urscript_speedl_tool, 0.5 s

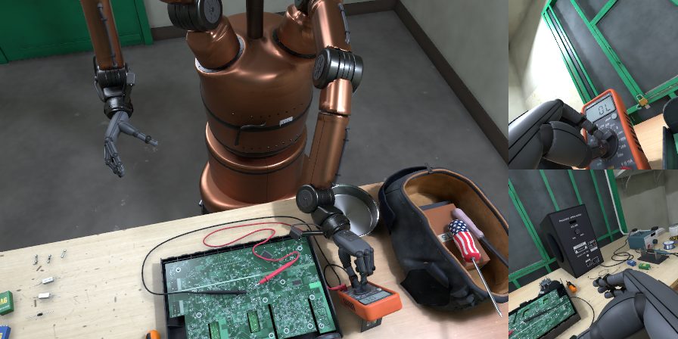R -261 715 572, 73 37 -58, -63 1 -78, 81, tips 13 -10 103, 18 89 104, 3 89 105, -11 90 102. L 219 827 320, 19 54 -82, -50 77 39, 0, tips 13 -32 104, 14 -47 105, 5 -37 55, -8 -34 50. Camera 895, 0 80 60, 100 0 0

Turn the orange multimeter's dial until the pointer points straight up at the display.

speedl(in_tool([0.000, 0.000, 0.000, 0.00, 0.00, 0.00]), a=5) # right
rq_move(0) # right
set_thumb([0.000, 0.000, 0.000]) # right
set_index([0.000, 0.000, 0.000]) # right
set_middle([0.000, 0.000, 0.000]) # right
set_ring([0.000, 0.000, 0.000]) # right
speedl(in_tool([-0.001, 0.004, 0.000, -0.04, 0.05, 0.20]), a=5) # left
rq_move(255) # left
set_thumb([0.002, -0.006, -0.004]) # left
set_index([0.001, 0.004, -0.004]) # left
set_middle([0.000, -0.002, -0.003]) # left
set_ring([0.000, -0.002, -0.004]) # left
